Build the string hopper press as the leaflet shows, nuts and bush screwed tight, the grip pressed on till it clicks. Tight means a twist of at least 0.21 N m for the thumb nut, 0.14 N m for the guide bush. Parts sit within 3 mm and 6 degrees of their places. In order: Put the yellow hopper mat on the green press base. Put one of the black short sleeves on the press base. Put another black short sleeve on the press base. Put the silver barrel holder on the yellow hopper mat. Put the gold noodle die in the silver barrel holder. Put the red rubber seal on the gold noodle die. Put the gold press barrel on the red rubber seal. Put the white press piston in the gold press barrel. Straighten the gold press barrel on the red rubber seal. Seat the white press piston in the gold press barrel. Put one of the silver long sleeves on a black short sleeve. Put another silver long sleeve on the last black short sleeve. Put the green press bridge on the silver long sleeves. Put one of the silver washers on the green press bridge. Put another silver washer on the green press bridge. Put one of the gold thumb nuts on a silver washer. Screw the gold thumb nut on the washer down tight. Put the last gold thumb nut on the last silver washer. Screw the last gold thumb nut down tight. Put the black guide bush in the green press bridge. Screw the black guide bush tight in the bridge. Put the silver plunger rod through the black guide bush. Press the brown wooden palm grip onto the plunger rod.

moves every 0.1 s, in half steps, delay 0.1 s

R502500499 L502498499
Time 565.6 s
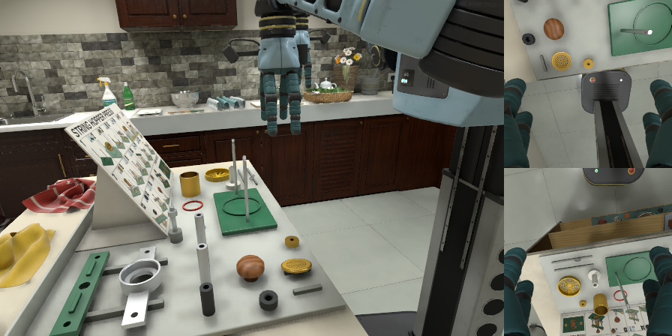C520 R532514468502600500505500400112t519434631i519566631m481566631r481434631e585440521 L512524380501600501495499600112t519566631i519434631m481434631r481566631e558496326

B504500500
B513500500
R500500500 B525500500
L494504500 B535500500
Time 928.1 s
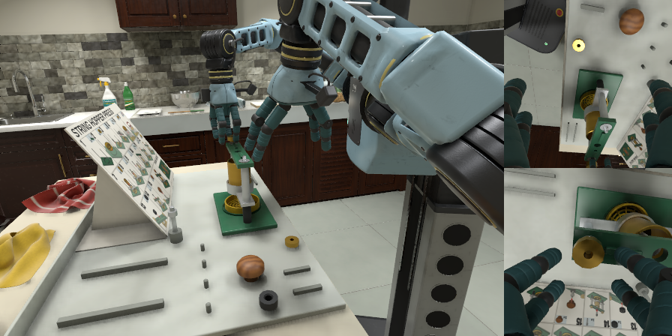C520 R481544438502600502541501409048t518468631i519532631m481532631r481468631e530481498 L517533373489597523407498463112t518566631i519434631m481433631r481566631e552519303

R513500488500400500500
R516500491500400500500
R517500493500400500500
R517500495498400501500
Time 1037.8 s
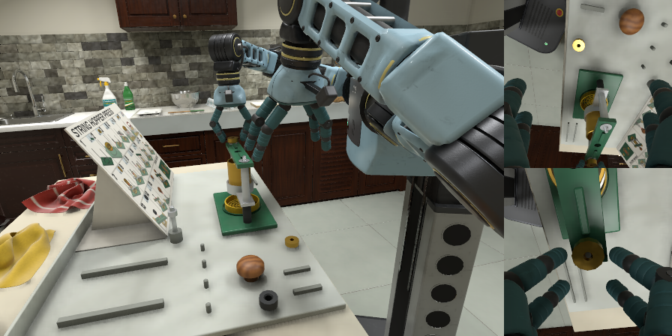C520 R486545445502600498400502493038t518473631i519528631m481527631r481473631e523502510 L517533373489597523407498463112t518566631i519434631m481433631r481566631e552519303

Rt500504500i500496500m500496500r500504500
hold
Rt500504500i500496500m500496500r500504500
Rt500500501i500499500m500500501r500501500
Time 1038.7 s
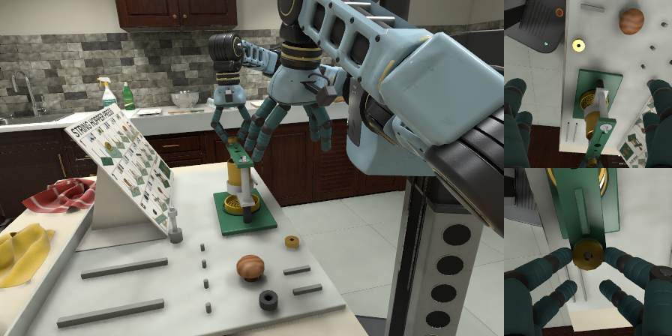C520 R486545445502600498400502493025t518479631i519521630m481519630r481482630e523502510 L517533373489597523407498463112t518566631i519434631m481433631r481566631e552519303

Rt500519492i500472487m500478489r500521490
Rt500520491i500469484m500483490r500517491
Rt500522490i500466482m500482490r500517490
hold
hold
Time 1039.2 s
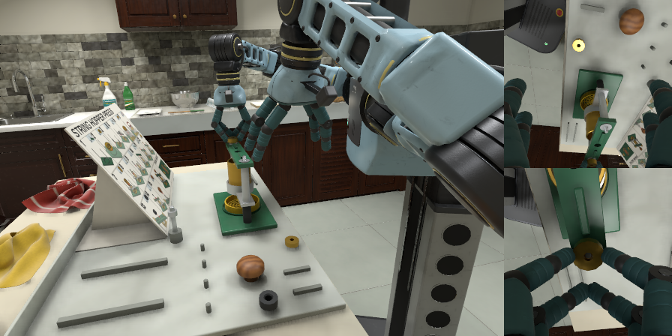C520 R486545445502600498400502494022t519481630i519519630m481505626r481495625e523502510 L517533373489597523407498463112t518566631i519434631m481433631r481566631e552519303

Ri500467483
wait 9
R502498501500506500500e502492499
R504498501500512500500
R505498503500516500500
R505498503500516500500
R505498503500518500500
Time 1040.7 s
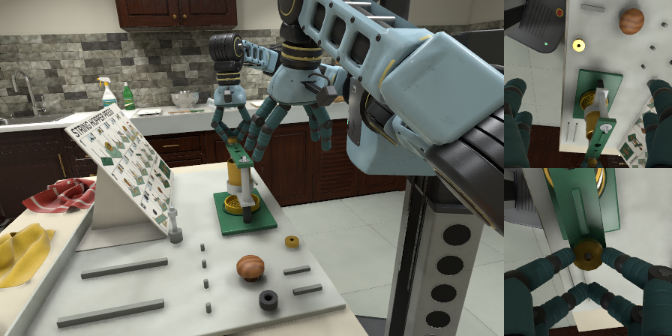C520 R486545445502600498400502499021t518481630i519519630m481505626r481495625e523501510 L517533373489597523407498463112t518566631i519434631m481433631r481566631e552519303

R505498503500518500500
R505500503500518500500
R504500501500518500500
R504498501500518500500
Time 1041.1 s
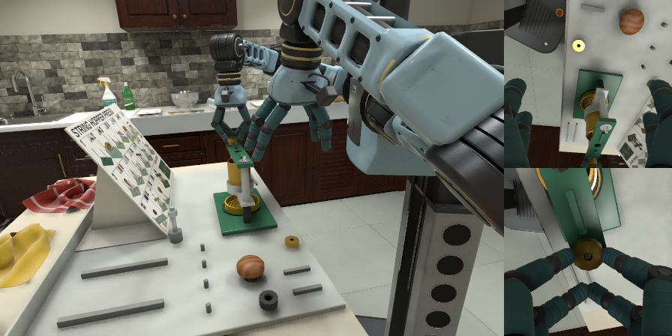C520 R486545445501600498400502509021t518481630i519519630m481505626r481495625e524501511 L517533373489597523407498463112t518566631i519434631m481433631r481566631e552519303

R504498501500518500500
R504498501500516500500
R504498501500512500500
R504498501500508500500
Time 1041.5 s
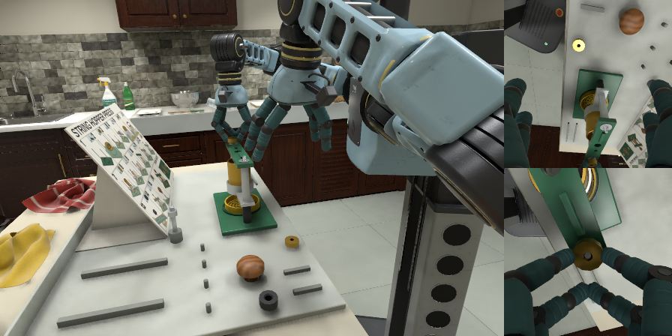C520 R487545445501600498402502518021t518481630i519519630m481505626r481495625e524500511 L517533373489597523407498463112t518566631i519434631m481433631r481566631e552519303

R504498501500508500500
hold
R504498501498508501500
R504498501498508501500
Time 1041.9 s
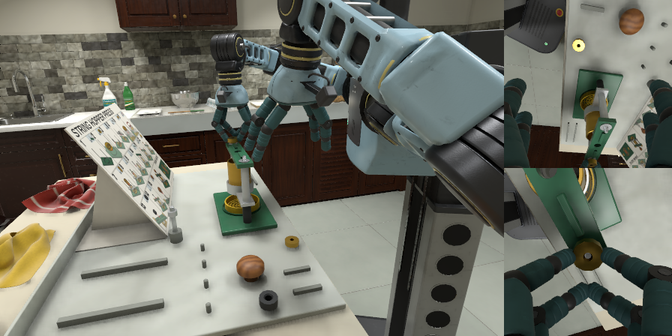C520 R487545445501600498402502522021t518481630i519519630m481505626r481495625e524500511 L516533373489597523407498463112t518566631i519434631m481433631r481566631e552519303

R504498501500508500500
R504498501500508500500
R504498501500508500500
R504498501500508500500t501522491i499467482r500517490
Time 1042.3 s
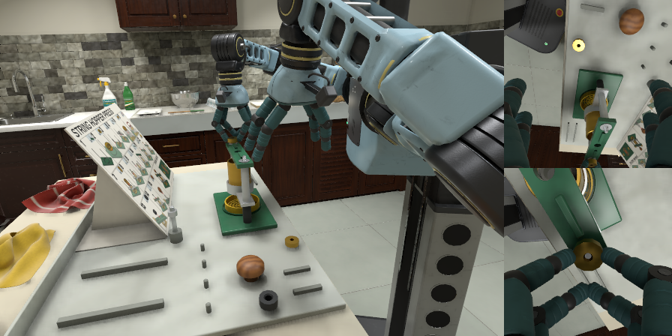C520 R487545445501600498403502526021t518482630i519519630m481505626r481495625e524500511 L517533373489597523407498463112t518566631i519434631m481433631r481566631e552519303

hold
R505498503500508500500
hold
R505500503500508500500
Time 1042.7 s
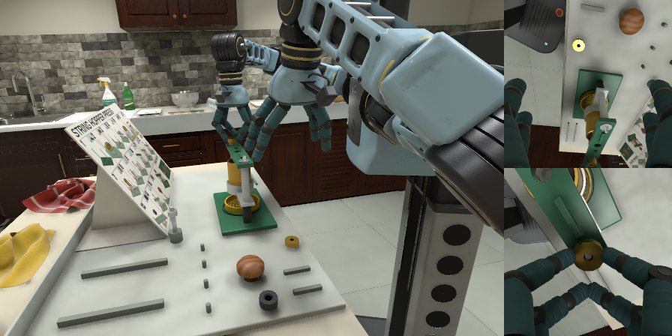C520 R488545445501600498404502529021t518482630i519519630m481505626r481495625e524500511 L516533373489597523407498463112t518566631i519434631m481433631r481566631e552519303

R504500501500508500500
R504498501500508500500
R504498501500508500500
R505498503500512500500
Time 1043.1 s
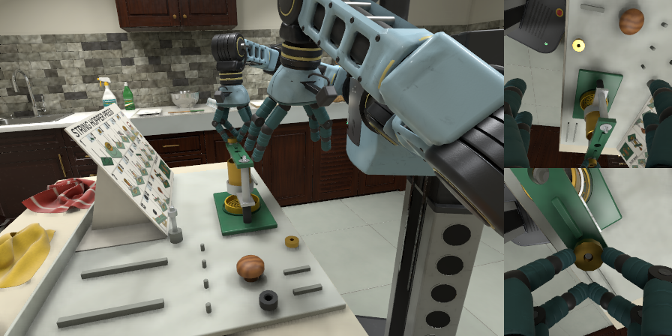C520 R488545445501600498405502533021t518482630i519519630m481505626r481495625e524500511 L517533373489597523407498463112t518566631i519434631m481433631r481566631e552519303

R507498502500516500500t501521491i499466481
R505498503500518500500i499466481
R504498501500520500500i499466481
R504498501500520500500i499466481
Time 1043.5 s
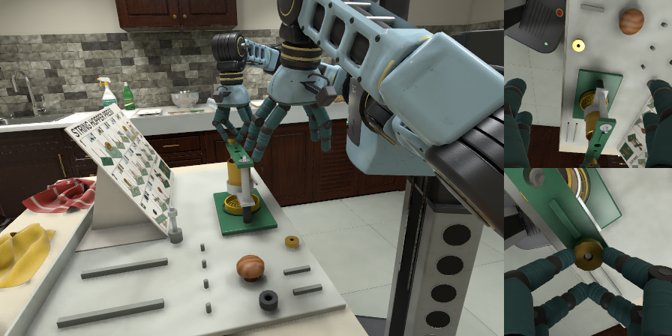C520 R488545445501600498408502540021t518482630i519519630m481505626r481495625e524499511 L516533373489597523407498463112t518566631i519434631m481433631r481566631e552519303

R506498500500520500500i499466481
R504498501498516501500i499466481
R504498501498512501500i498466481
R504498501500508500500i498466481
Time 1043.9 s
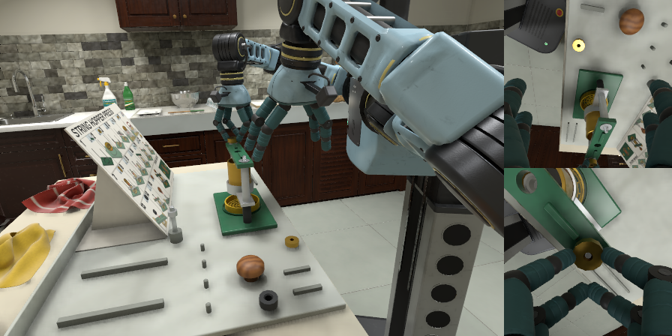C520 R489545445501600498412502548021t517481630i519519630m481505626r481495625e524499511 L516533373489597523407498463112t518566631i519434631m481433631r481566631e552519303

R502498501500498500500i498466481
Ri498466481
Ri498466481
Ri498466481
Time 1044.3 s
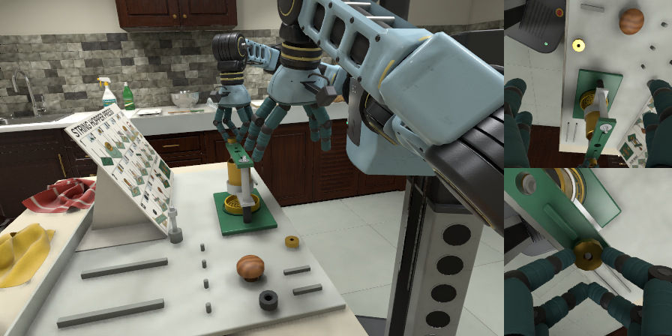C520 R489545445501600498412502548021t517482630i519519630m481505626r481495625e524499511 L516533373489597523407498463112t518566631i519434631m481433631r481566631e552519303

Ri498466481
Ri498466481
Ri498466481
Ri498466481
Ri498466481
Ri498466481
Ri497466481
Ri497466481
Ri497466481
Ri497466481
Ri497466481
Ri497466481
Ri497466481
Ri497466481
Rt502521492i497466481
Ri497466481
Ri497466481
R504500501500508500500i497466481
R504500499500514500500i497466481
R504500499500518500500i497466481
R506498498500518500500i497466481
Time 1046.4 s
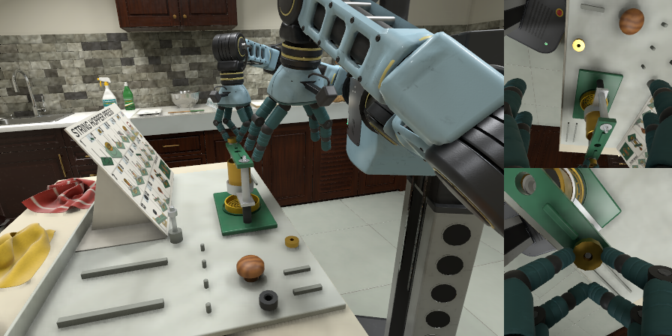C520 R489545445501600498414502551022t518481630i519519630m481505626r481495625e524499511 L517533373489597523407498463112t518566631i519434631m481433631r481566631e552519303

R506498498500520500500i497466481
R506500498500520500500i497466481
R506500498501520502500i497466481
R506498500501520502500t501522491i497466481
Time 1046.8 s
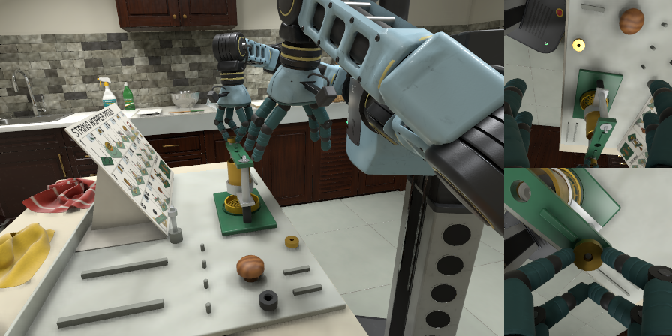C520 R489545444501600498419502558022t518481630i519519630m481505626r481495625e524499511 L516533373489597523407498463112t518566631i519434631m481433631r481566631e552519303

R504498501500516500500i497466481
R504498501500512500500i497466481
R504498501500510500500i497466481
Ri496466481
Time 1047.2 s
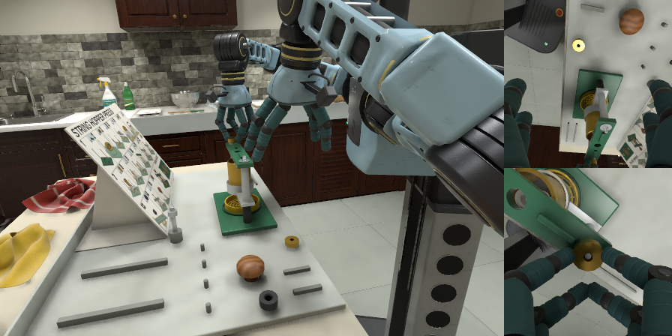C520 R489545444500600498424502565022t518481630i519519630m481505626r481495625e524498511 L517533373489597523407498463112t518566631i519434631m481433631r481566631e552519303

R504500501500508500500i496466481
R504500501500508500500i496466481
R502498501500500500500i496466481
Ri496466481
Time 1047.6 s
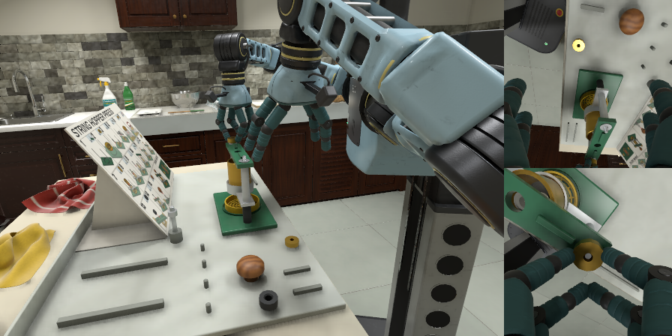C520 R490545444500600498426502568022t518481630i519519630m481505626r481495625e524498511 L517533373489597523407498463112t518566631i519434631m481433631r481566631e552519303

Ri496466481
Ri496466481
Ri496466481
Ri496466481
Ri496466481
Ri496466481
Ri496466481
Ri496466481
Ri496466481
Ri496466481
Ri496466481
Ri496466481
Ri496466481
Ri496466481
Ri496466481
Ri496466481
Ri496466481
Ri496466481
Ri496466481
Rt501512496i497479491m500490495r500510495
Rt500501500i500498500m500499500r500501500
Rt500498500i500502500m500502500r500498500
